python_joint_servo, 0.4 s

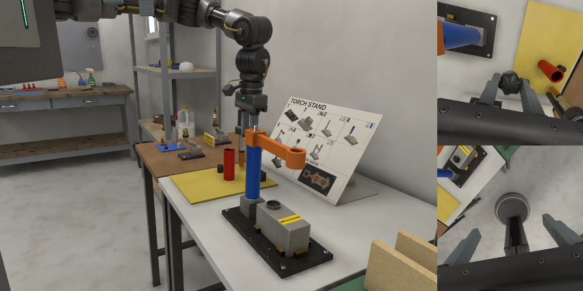R joints 124 10 -85 117 -84 34 -160, 383 -53 497, 0 0 -100, 0 -100 0, 110. L joints 93 43 -112 85 -71 5 -20, 550 384 201, -2 0 -100, -48 88 1, 36. Torso joints 934. Camera 533 -470 432, -8 95 -30, 100 9 0
right.servo_j([2.158, 0.183, -1.481, 2.041, -1.460, 0.601, -2.793])
right.gripper.move(0.110)
left.servo_j([1.616, 0.757, -1.949, 1.478, -1.242, 0.083, -0.348])
left.gripper.move(0.036)
torso.move(0.934)

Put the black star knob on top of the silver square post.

right.servo_j([2.161, 0.185, -1.480, 2.039, -1.461, 0.604, -2.796])
left.servo_j([1.736, 0.747, -1.935, 1.589, -1.245, 0.163, 0.432])
left.gripper.move(0.000)
torso.move(0.932)
